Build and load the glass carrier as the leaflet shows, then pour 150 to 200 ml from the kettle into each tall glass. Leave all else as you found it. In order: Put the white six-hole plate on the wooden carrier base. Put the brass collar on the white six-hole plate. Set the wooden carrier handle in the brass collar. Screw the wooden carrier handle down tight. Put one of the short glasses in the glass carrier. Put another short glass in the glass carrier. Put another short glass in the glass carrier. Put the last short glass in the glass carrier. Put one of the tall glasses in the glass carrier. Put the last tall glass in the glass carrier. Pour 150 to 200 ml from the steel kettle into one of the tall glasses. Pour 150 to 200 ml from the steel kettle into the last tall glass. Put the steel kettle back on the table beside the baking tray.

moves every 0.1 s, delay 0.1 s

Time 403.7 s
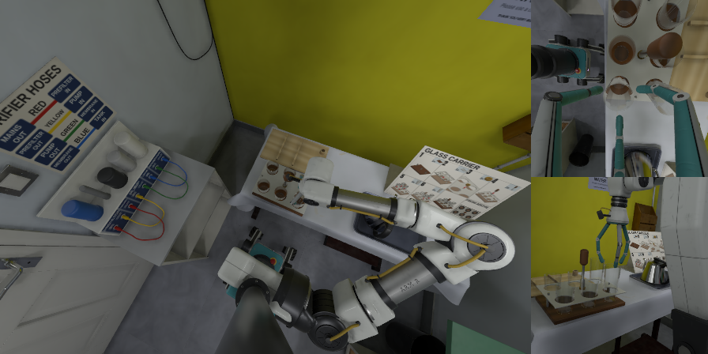C570 R541707303500600500578500562077t500455699i540523700m462522699e613615250

Rm496502500
hold
hold
R505491498500503500500t500497500i502502500m497501500
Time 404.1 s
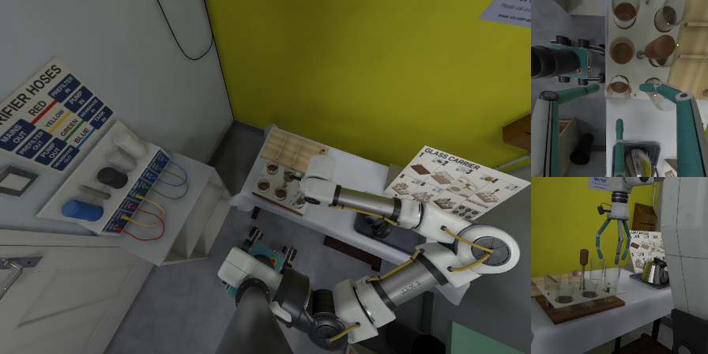C570 R541705303500600500579500562087t500450699i543525700m457525699e613614249

R513484496501507499500t500492500i507504500m493504500
R527485493502514499500t500487500i512507500m488507500e515496469
R539491490503519499500t500484500i514508500m486508500e522500458
R547497487503523500500t500484500i515509500m485509500
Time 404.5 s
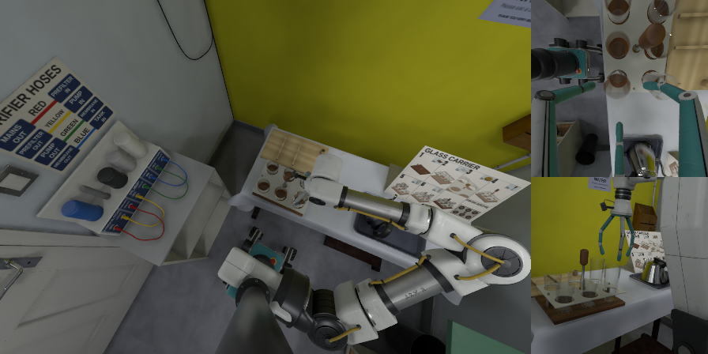C570 R549701301501600502586498552115t500436699i555532700m445532699e616612241

R551500485504524500500t500484500i515508499m485508500
R552499485504525500500t500484500i515508499m485508500
R551499485504525499500t500483500i515508500m486508500
R551499485504525499500t500483499i514509499m486509499
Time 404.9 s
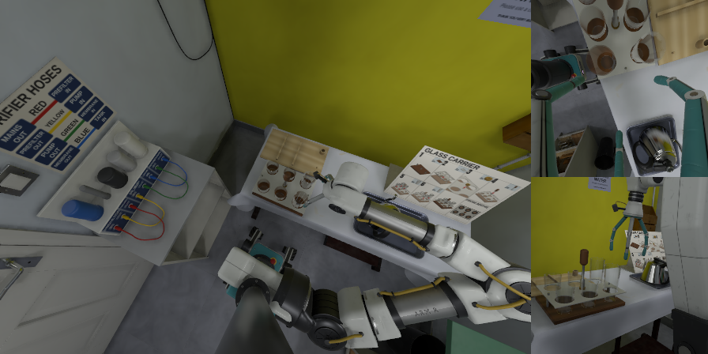C570 R563701298501600505595498530155t500416699i573541699m427542700e623616229

R551499485504525499500t500484496i514508496m486508496e516517449
R551500485504525499500t500484493i514508493m486508493
R551500485504525500500t500484490i515509490m485508490
R551499485504525500500t500483489i515509488m485509488
